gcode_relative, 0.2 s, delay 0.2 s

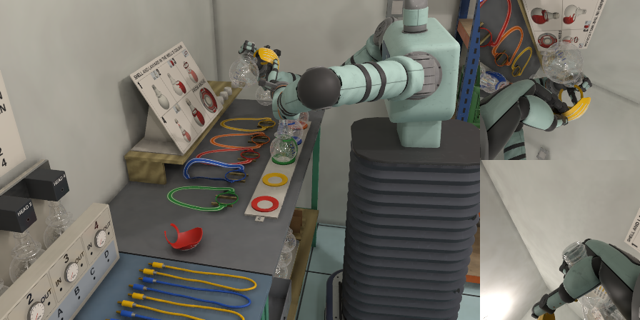R 494 -62 1228, -31 70 65, 94 11 33, 23, tips 13 -9 104, 17 29 62, 5 25 64. L 422 17 1189, 0 -72 70, -46 62 64, 0, tips 7 -36 103, 19 -41 105, 6 -45 105. Base. Camera 270 1400 1596, 17 -87 -47, -98 -17 -5

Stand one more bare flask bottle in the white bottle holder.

T1 G91 G1 X0.0 Y0.0 Z0.0 A0.0 B0.0 C0.0 S24.0
T2 G91 G1 X4.4 Y-1.4 Z-1.0 A-0.2 B-0.3 C2.3 S0.0
T2 M100 (thumb) -0.1 1.0 0.6
T2 M100 (index) -0.5 1.1 -0.6
